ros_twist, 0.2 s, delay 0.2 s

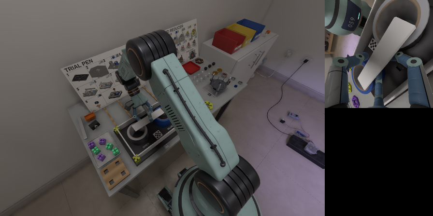R 383 -24 90, -65 0 -76, 76 0 -65, 50, tips 0 -35 146, 28 16 145, -28 16 145. Base. Camera 31 163 710, 46 -38 -80, -63 -78 0

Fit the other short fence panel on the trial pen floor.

twist: {linear: {x: 0.001, y: -0.001, z: 0.021}, angular: {x: -0.02, y: 0.11, z: 0.00}}
gripper: {position: 0.041}
thumb: {thumb_x: 0.000, thumb_y: 0.014, thumb_z: 0.005}
index: {index_x: 0.003, index_y: 0.000, index_z: 0.005}
middle: {middle_x: 0.000, middle_y: 0.000, middle_z: 0.000}
cmd_vel: {linear: {x: 0.000, y: 0.000}, angular: {z: 0.00}}
